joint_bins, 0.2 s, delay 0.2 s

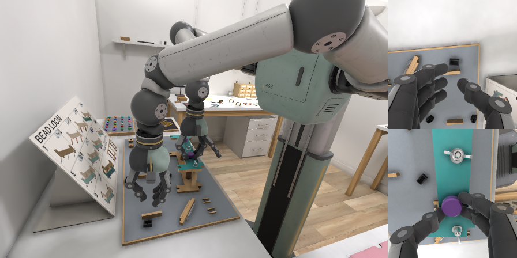R joints 105 17 -111 111 -70 8 12, 451 -47 125, 0 0 -100, -99 17 0, 19, tips 0 -19 144, 23 18 146, 0 18 146, -23 97 134. L joints 106 8 -127 70 -61 26 -42, 631 88 115, 0 0 -100, 96 -28 0, 14, tips 0 17 145, 23 -15 147, 0 -15 146, -23 -15 146. Torso joints 756. Camera 720 466 456, -43 -82 -37, -90 43 9

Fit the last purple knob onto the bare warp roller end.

129 128 129 129 127 129 129 34 128 128 128 128 128 128 128 128 128 128 128 128 128 128 128 129 128 128 128 28 128 128 128 128 128 128 128 128 128 128 128 128 128
